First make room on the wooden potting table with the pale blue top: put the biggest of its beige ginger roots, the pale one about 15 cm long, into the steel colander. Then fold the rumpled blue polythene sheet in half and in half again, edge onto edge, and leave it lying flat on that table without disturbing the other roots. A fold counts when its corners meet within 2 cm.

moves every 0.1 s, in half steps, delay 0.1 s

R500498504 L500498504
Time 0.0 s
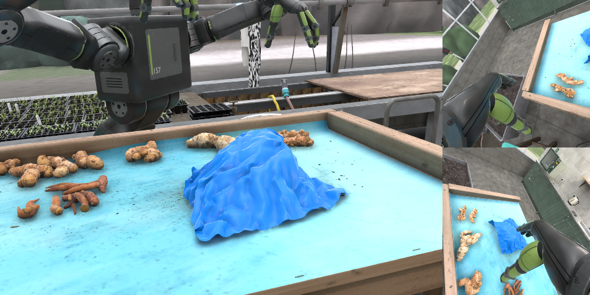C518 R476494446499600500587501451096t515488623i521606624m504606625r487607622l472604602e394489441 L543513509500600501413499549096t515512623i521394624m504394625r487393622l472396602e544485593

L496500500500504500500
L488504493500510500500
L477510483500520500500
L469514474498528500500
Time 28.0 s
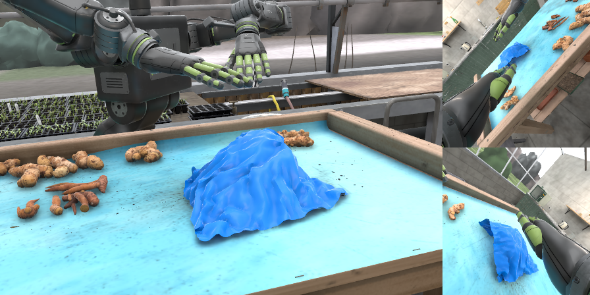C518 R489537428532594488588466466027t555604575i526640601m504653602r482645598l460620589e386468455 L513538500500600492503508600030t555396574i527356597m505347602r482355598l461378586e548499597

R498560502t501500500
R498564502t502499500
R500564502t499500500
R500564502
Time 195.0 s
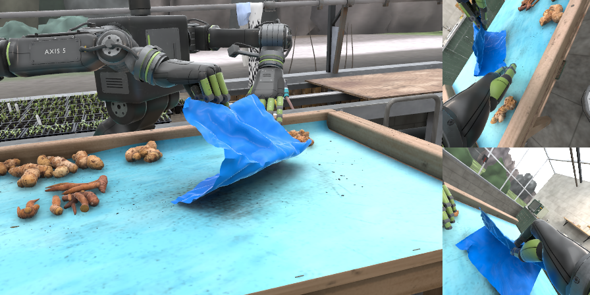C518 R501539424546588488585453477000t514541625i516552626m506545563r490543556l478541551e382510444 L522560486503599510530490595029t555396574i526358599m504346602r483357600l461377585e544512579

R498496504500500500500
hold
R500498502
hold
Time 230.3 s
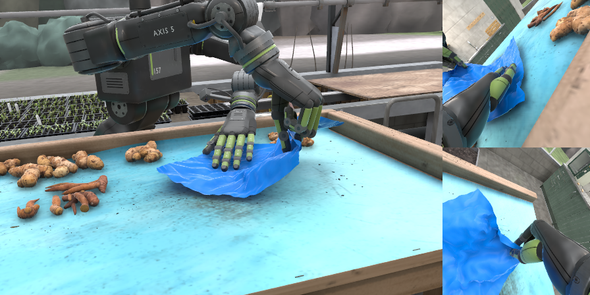C518 R528546402492600503596509474000t514539625i517550625m506543567r490540560l479540554e440506439 L501577456495598479525521595030t555396574i526358598m504346601r483357599l461377585e531528562

Rm500500497l500501498
Rr500501498l500501498
Rm500501498r500501498l500501498
Rr500501499
Rm500501499r500502499
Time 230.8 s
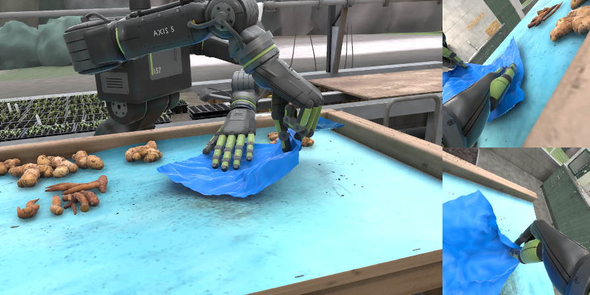C518 R528546402492600503596509474000t514539625i517550625m506544563r490541557l478541551e441506439 L501577456495598479525521595030t555396574i526358598m504346601r483357599l461377585e531528562

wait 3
R498496504 L500498502
R500494504500502500500 L506498498
R500490504500504498500 L514498495
R500488504498504496500 L520498493
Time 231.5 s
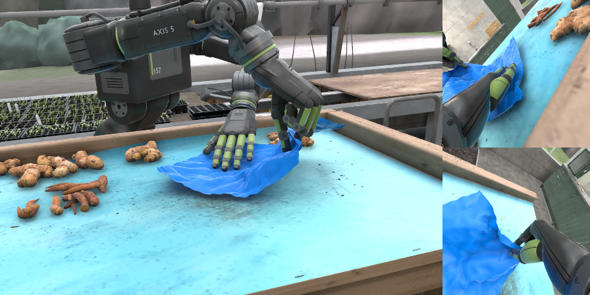C518 R528546402492600503596509474000t514539625i517550625m506545563r490543556l478542551e440506439 L502577456495598479525521595030t555396574i526358598m504346601r483357599l461377585e531528562

R500486502 L521496491e493492490
R502488502498502496500 L516484493502498500500
R502490502500504496500 L508468496502496500500
L496456502502494500500
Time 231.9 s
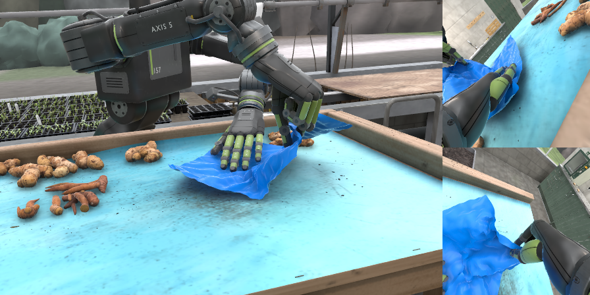C518 R528543402494600502596506472000t514539625i517550625m506545563r490543556l478542551e439505439 L506576454495598480524521595029t555396574i526358599m504346602r483357600l461377585e530526561

R498494504 L484452507502490498500
L469452510502482498500
L455458513504476500500
L443468513504470500500
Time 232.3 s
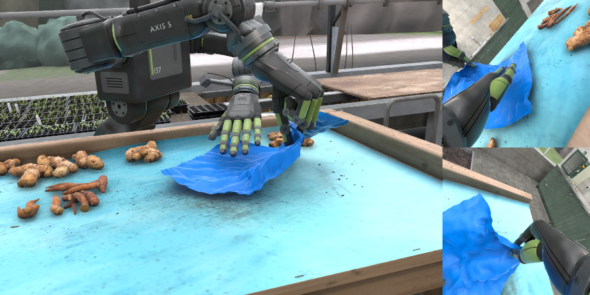C518 R528543402495600503595505470000t514539625i517550625m506545563r490543556l478542551e439505439 L503567455497598482516519597029t555396574i526358599m504346602r483357600l461377585e531520560

L437478512504468500500
L437488510504466500500
L437496508504466500500e462490462
L441506509502468500500
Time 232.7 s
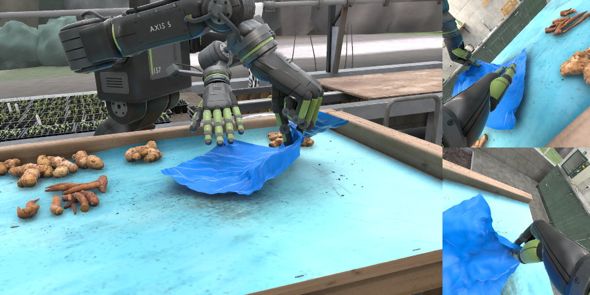C518 R528543402495600503595505470000t514539625i517550625m506545563r490543556l478542551e439505439 L491562457501599485493516599029t555396574i526358599m504346602r483357600l461377585e528515555

R500496504 L449518509502474500500e462520470
L467532508502484500500e471544482
L486542505500492500500e480560495
L496542504e486558501
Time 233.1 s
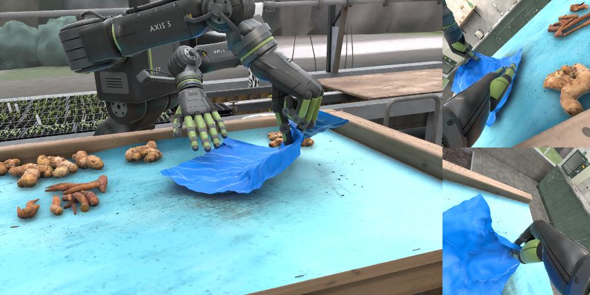C518 R528543402495600503595505470000t514539625i517550625m506545563r490543556l478542551e439505439 L481566458504599487475514596029t555396574i526358599m504346602r483357600l461377585e521519549

L496532504500500500500e490538501
L498524504
L498518504
L498510502
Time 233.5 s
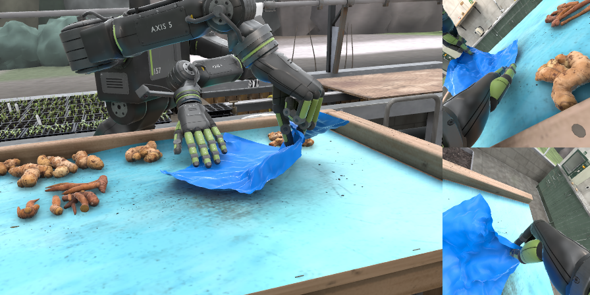C518 R528543402495600503595505470000t514539625i517550625m506545563r490543556l478542551e439505439 L480574458504599487474514595029t555396574i526358599m504346602r483357600l461377585e519528550

hold
hold
hold
hold
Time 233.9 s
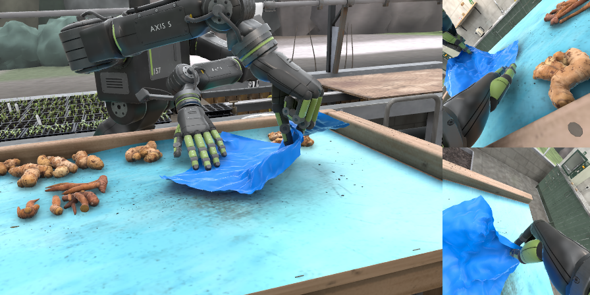C518 R528543402495600503595505470000t514539625i517550625m506545563r490543556l478542551e439505439 L480575458504599486474515595030t555396574i526358599m504345601r483357599l461377585e519529550

hold
R500498502
hold
hold
